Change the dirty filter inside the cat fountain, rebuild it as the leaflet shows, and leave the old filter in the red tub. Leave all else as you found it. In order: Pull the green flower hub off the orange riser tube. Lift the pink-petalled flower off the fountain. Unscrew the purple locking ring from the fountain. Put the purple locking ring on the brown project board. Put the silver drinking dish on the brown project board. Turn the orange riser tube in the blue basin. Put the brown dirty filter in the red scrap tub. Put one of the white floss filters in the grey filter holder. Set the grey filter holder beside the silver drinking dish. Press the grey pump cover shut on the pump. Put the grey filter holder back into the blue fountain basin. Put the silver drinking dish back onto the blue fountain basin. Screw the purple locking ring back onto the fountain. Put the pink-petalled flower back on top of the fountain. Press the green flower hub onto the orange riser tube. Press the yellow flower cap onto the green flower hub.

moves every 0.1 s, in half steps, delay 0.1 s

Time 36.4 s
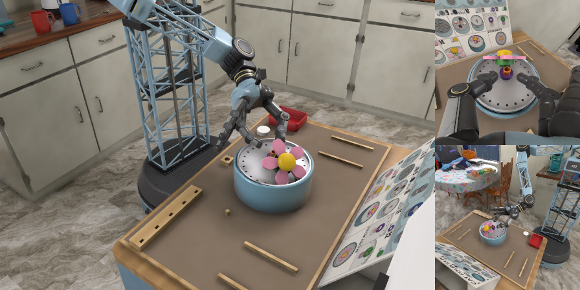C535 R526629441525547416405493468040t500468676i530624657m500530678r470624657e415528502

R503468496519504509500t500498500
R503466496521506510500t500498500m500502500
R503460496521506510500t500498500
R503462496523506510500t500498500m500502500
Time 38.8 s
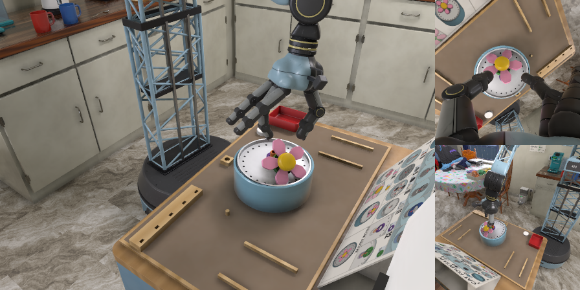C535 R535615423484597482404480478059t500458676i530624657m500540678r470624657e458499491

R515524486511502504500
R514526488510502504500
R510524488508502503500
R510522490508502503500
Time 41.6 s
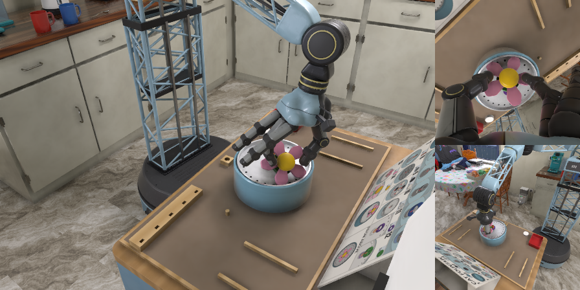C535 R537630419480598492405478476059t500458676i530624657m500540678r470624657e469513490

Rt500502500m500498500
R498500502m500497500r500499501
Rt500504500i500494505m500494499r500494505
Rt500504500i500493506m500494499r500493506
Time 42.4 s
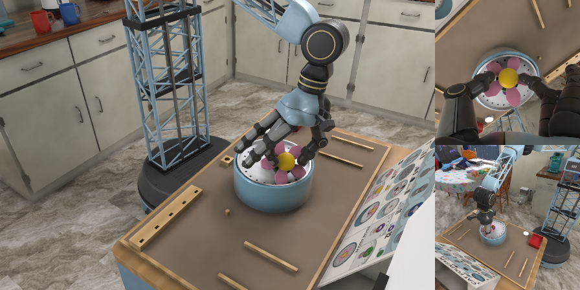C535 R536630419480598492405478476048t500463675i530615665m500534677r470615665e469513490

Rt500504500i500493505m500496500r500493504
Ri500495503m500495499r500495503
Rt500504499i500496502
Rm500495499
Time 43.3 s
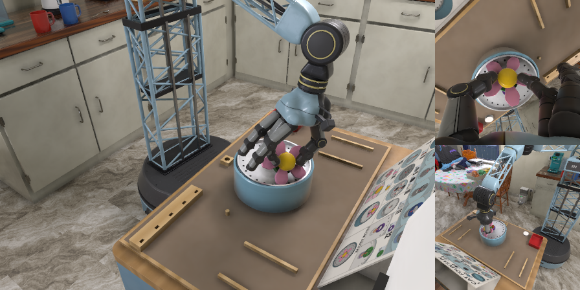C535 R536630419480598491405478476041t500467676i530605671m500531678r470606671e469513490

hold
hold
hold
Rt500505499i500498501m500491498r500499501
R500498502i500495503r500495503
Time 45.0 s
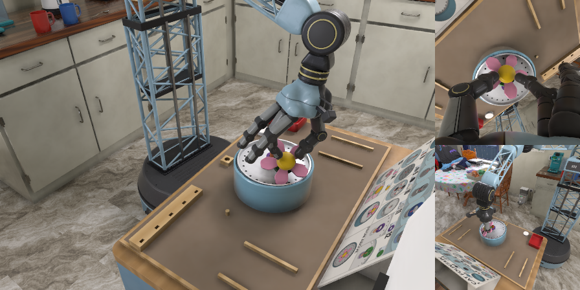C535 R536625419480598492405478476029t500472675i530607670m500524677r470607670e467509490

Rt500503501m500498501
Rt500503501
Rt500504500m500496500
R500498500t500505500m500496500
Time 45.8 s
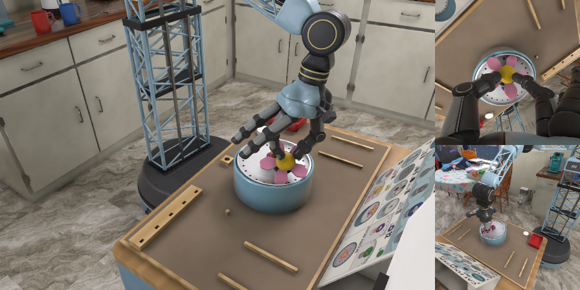C535 R536625419480598492405478476020t500475676i530624657m500518678r470624657e468510490

Ri500495504r500495504
Ri500494505r500494505
Ri500493506r500493506
Ri500494505r500494505
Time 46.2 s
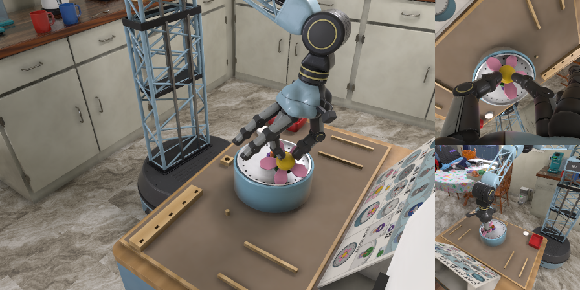C535 R536625419480598492405478476017t500478675i530619661m500518677r470619662e468509490

Ri500494505r500494505
Ri500494504r500494504
R500498498t500501500i500498501m500499500r500498501
R501492496t500500501i500506496m500501500r500506496
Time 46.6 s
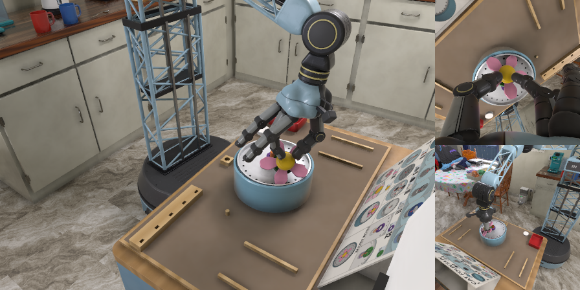C535 R536625419480598492405478476017t500478675i530612667m500518677r470612667e468509490

R501490494t500495501i500511491m500507501r500512491
R499490492t500499501i500510492m500503501r500511492
R499494494504502499500t500496500m500505501
R497496493507504497500t500499500i500503497m500501500
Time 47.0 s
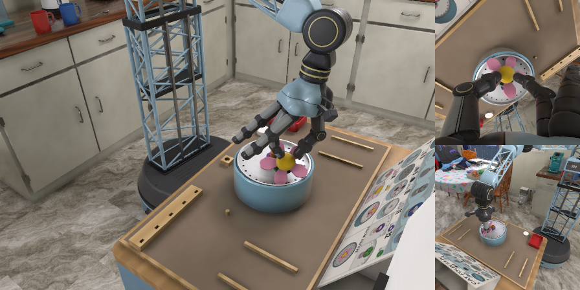C535 R536624418480598493405479476023t500476676i530620661m500522678r470623658e468509490

R497500495509506495500t500496500i500505496m500504500
R497500495509504495500t500500499m500500499
R497500495511504496500t500497500m500503500
R497498495511506496500t500499500i500504496m500501500
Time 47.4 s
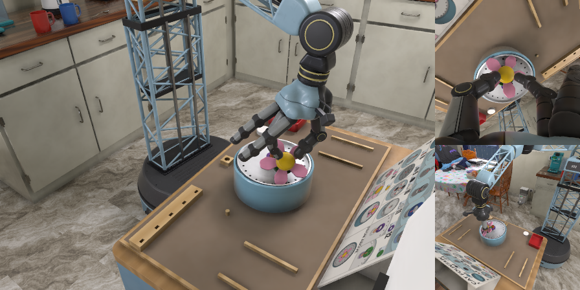C535 R536624417483598500404483478027t500474676i530622659m500524678r470625657e469512490

R496500497511506496500t500496500m500504500
R494500497511506496500t500499500m500501500
R494500497511506496500t500496500i500504496m500504500
R494500497511506496500t500499500m500501500
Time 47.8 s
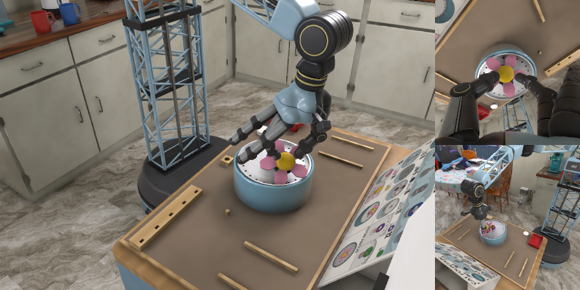C535 R535623416486599508403487481032t500471676i530622660m500527678r470625657e470516490

R496500497511506496500t500496500m500504500
R496500497511506496500t500499500m500501500
R496500499511506496500t500496500m500504500
R496500499513506496500t500499500m500501500
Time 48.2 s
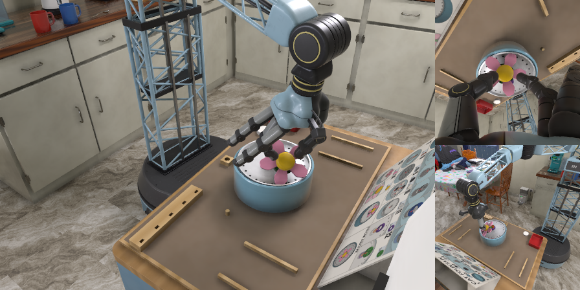C535 R534624416489598516402492484038t500469676i530622660m500529678r470625657e473520490

R496500499513506496500t500496500m500504500
R496502501511506498500t500499500m500501500
R496500501509506497500t500496500m500504500
R494498501509504495500t500499500m500501500
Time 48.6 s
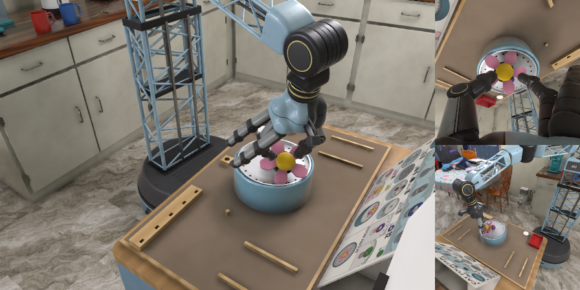C535 R533624416493597524401495488043t500466676i530622659m500532678r470625657e476524491

R496500501511504496500t500496500m500504500
R495502503511504498500t500499500m500501500
R497500504509504497500t500496500m500504500
R496498501507504497500t500499500m500501500
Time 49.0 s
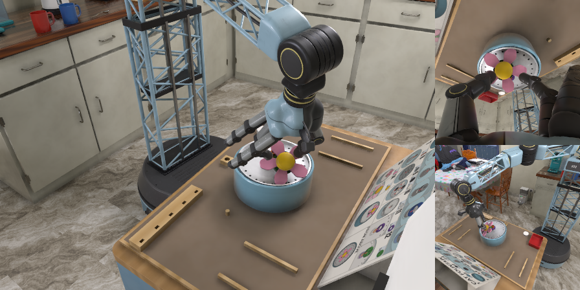C535 R532624417496595531400499491048t500464676i530622659m500535678r470625657e480527492

R495500503507504497500t500496500m500503500
R495502503506504499500t500493500m500506500
Rt500490500m500509500
Rt500488500m500511500
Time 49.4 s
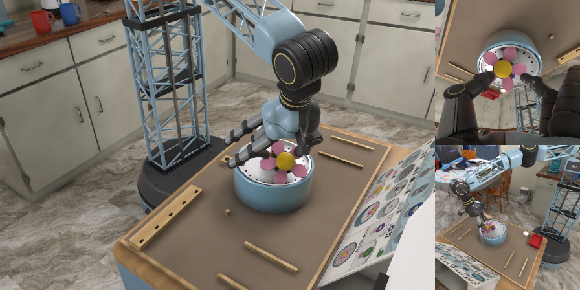C535 R532624417498594535400500494060t500458676i530622659m500541678r470625657e482529492

Rt500488500m500512500
Rt500487500m500512500
Rt500487500m500512500
Rt500487500m500512500
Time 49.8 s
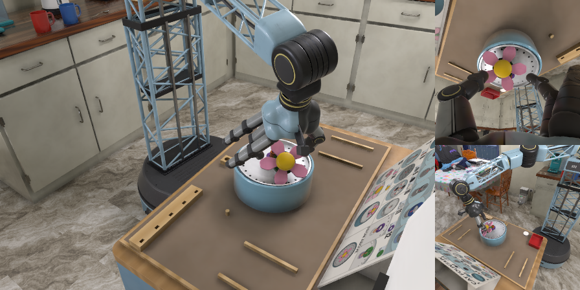C535 R532624417498594535400500493087t500444676i530622659m500554678r470625657e482529492

Rt500487500m500512500
Rt500488500m500512500
Rt500491500
hold
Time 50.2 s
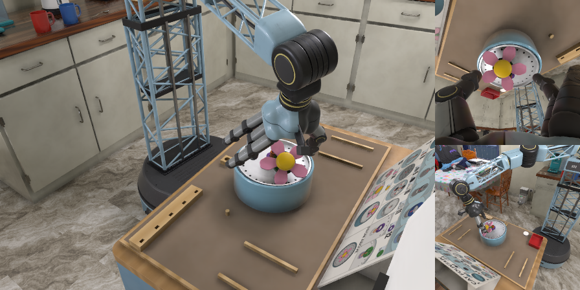C535 R532624417498594535400500493115t500430676i530622659m500568679r470625657e482529492

Rt500497499
hold
hold
hold
R500504502t500499500
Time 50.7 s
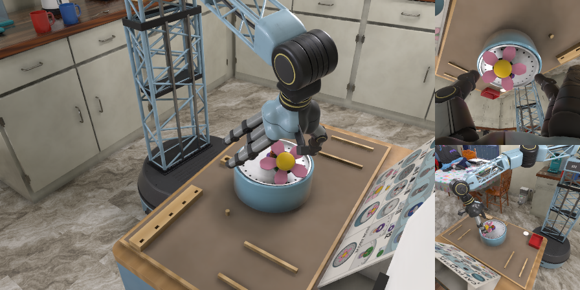C535 R532624417498594535400500493118t500428676i530622659m500570679r470625657e482529492

R499508504
R499512504
R499510504
R499510504
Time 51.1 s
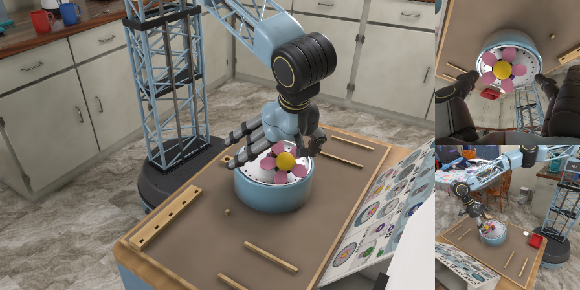C535 R532626418498594535400500493119t500427676i530622659m500570679r470625657e481530493

R499510504
R499512504
R499512504
R499512504502498500500
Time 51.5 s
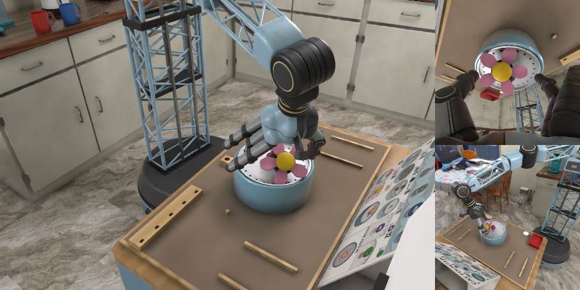C535 R531628419498594535400500493119t500427676i530622659m500570679r470625657e481531493

R499512504
R501512506
R499512506
R499510504
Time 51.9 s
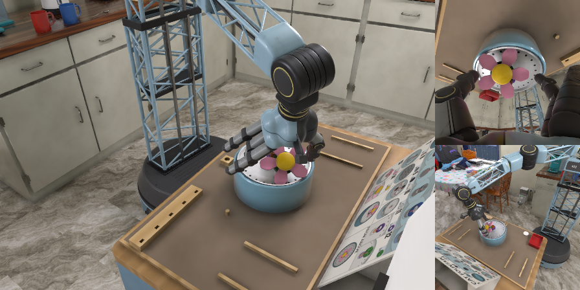C535 R531630420497593536400500493119t500427676i530622659m500570678r470625657e482533493

R499512504
R501510504
R497508504
R500504502
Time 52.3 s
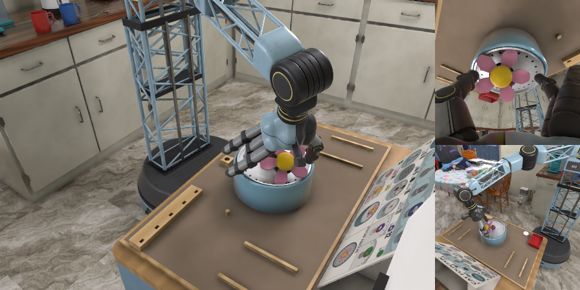C535 R531632420497593536400500493119t500427676i530622659m500570678r470625657e481534493

R500502500
hold
hold
R500502502t500503500i500503497m500500499
R499504504t500506500m500496499
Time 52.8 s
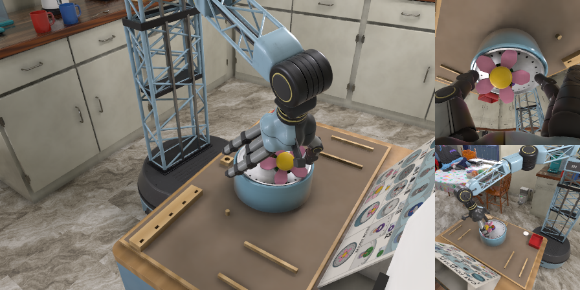C535 R531633420497593536400500493119t500427676i530622659m500570678r470625657e481534493

Rm500496500
Ri500503497m500495500
hold
Rt500502500
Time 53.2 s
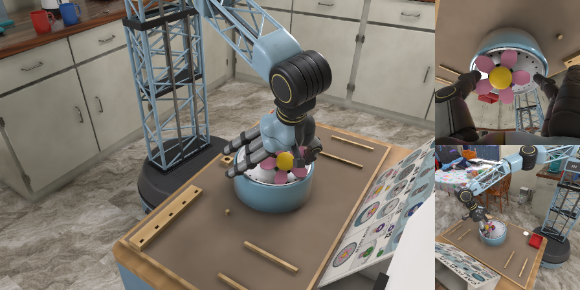C535 R531633421497593536400500493110t500432676i530621660m500565678r470625657e481534493

Rt500500501m500496501r500499501
Rt500503501i500500499m500493501r500494505
Rt500501500i500504496m500499500r500501500
Rt500502500i500504496m500498500r500501500
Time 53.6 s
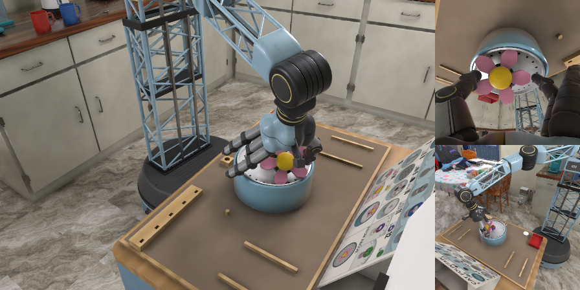C535 R531633421497593536400500493104t500433676i530619662m500560679r470622659e481534493

Rt500504500i500503498m500495500r500497503
Rt500504500i500499500r500493506
Rt500505500i500497502m500494500
Rt500505500i500496503m500495500r500496503
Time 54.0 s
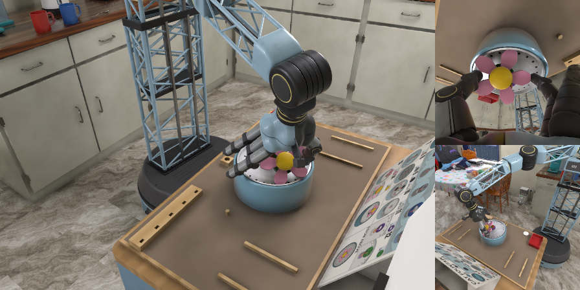C535 R531633421497593536400500493097t500436676i530618663m500556679r470618663e481534493

Rt500505500i500492506m500495500r500499501
Rt500505500i500492505m500495500
Rt500505500i500494504m500495500r500501499
Ri500496502m500494499
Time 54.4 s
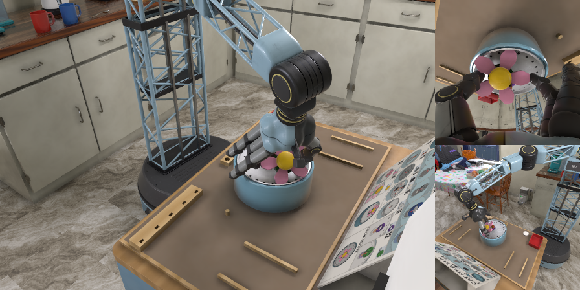C535 R531633421497593536400500493092t500439676i530610668m500554678r470614666e481534493

Ri500496502
Rt500505500m500494499
Rt500503500i500515489m500502500r500513490
Rt500504500i500516489
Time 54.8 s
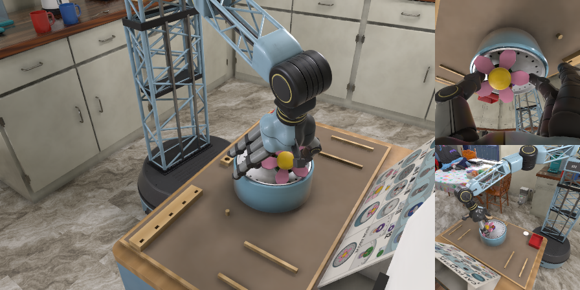C535 R531633421497593536400500493089t500441676i530606670m500553678r470610669e481534493

Rm500502500
Rt500504500i500508494m500501500r500508493
hold
hold
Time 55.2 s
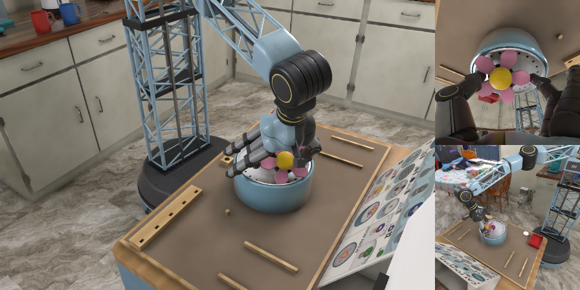C535 R531633421497593536400500493090t500442676i530624658m500556678r470622659e481534493

Rt500503500r500502498
Rm500499500
Rt500503500
Rm500498500r500502498
hold
hold
Rt500503500m500497500
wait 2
Rm500497501
Rm500499500r500502498
Rt500502500m500497500
Rt500504500i500497503m500493500r500499501
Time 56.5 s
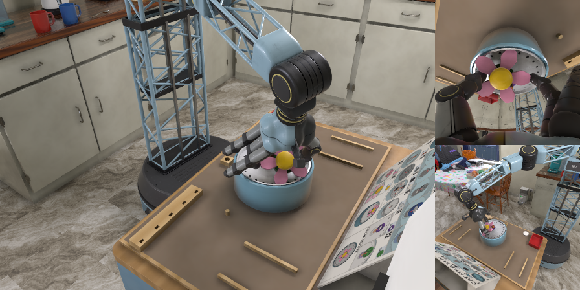C535 R531633421497593536400500493089t500443676i530625657m500555678r470622659e481534493

Ri500494505m500493500r500496503
Ri500492507r500495504
Rt500505500i500493506r500495504
Ri500493505r500493505
Ri500496503r500493505
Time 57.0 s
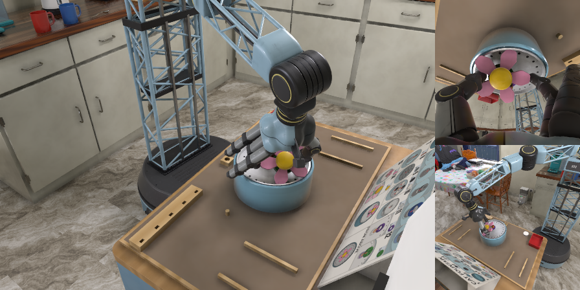C535 R531633421497593536400500493088t500443676i530616665m500554678r470616664e481534493

hold
Ri500496502r500495503
Ri500497502
Ri500496502r500496502
Ri500495503r500496502
hold
Ri500496502
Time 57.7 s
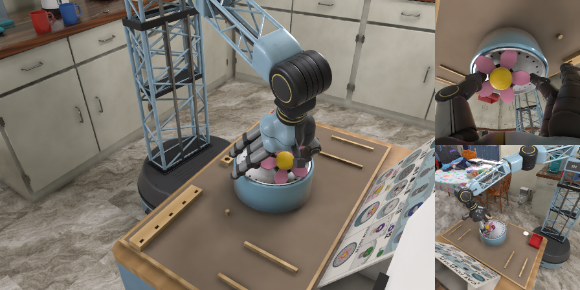C535 R531633421497593536400500493088t500444676i530607670m500555678r470605671e481534493

hold
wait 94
R500496500498500502500
R500492500
R500490500496500499500
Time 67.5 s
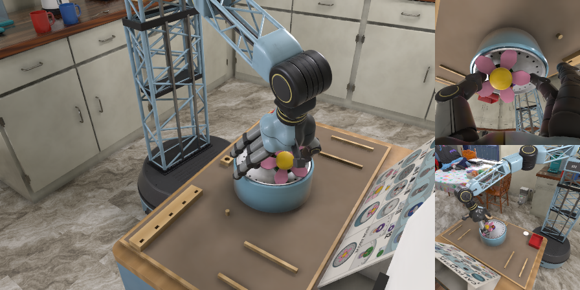C535 R531633421497594535400499493088t500444676i530605671m500555678r470605671e479533493

R500492500494500499500
R500490500494500499500
R500488500494500499500
R502488498494500499500
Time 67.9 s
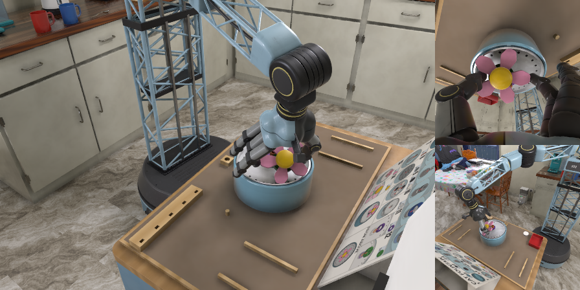C535 R531631421497595532400499493087t500444676i530605671m500554678r470605671e474529492

R500488498492500499500m500493500
R500488500490500500500
R500486500488500500500
R500484500488500500500
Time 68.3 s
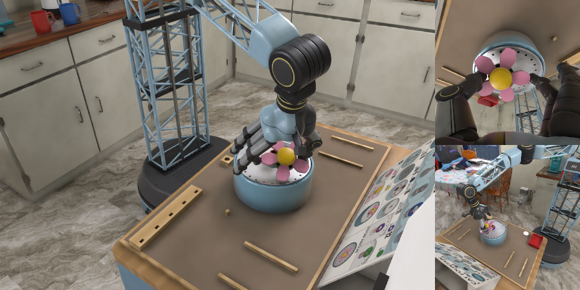C535 R531629420497597526400499492087t500444676i530605671m500554678r470605671e467525491

R500486500486500498500
R498488500486500500500
R498486500486500500500
R500486502484500499500
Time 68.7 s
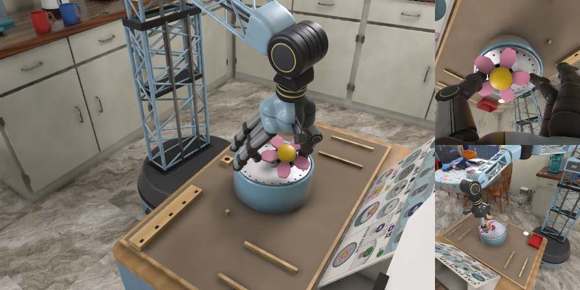C535 R531627420497599516400498492087t500444676i530605671m500554678r470605671e460519490

R500484502484500497500
R498484502484500499500
R498486500486500500500
R500488500486500500500
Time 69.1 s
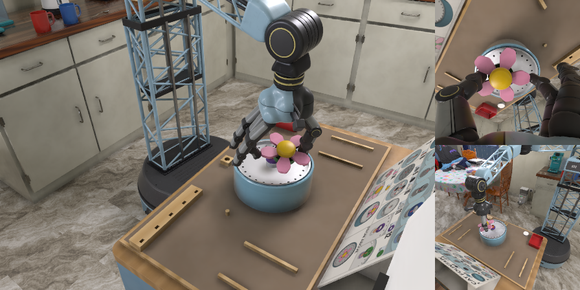C535 R531624420497600505400498493087t500444676i530605671m500554678r470605671e454512490

R498488500486500500500
R500486500486500500500
R502486500486500500500
R500490500486500498500
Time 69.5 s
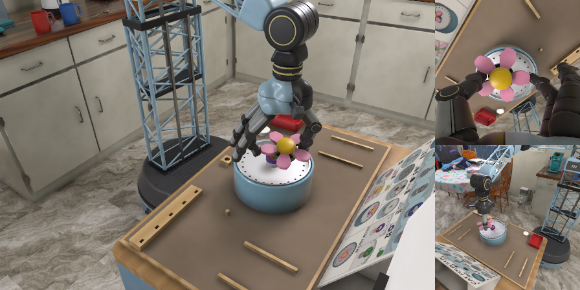C535 R531621419498600495400497493087t500444676i530605671m500554678r470605671e450507491

R498488498486500498500
R496490499486500500500
R500490500488500500500
R502490500488500500500
